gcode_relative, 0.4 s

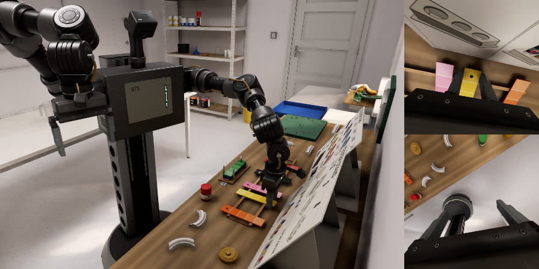R 472 -365 334, 0 0 -100, 0 -100 0, 110. L 668 160 19, 0 0 -100, 30 -95 0, 35. Base. Camera 1125 -531 622, -71 58 -40, 63 77 0

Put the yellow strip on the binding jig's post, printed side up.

T2 G91 G1 X-4.0 Y2.0 Z47.2 A0.0 B0.0 C1.5 S22.3
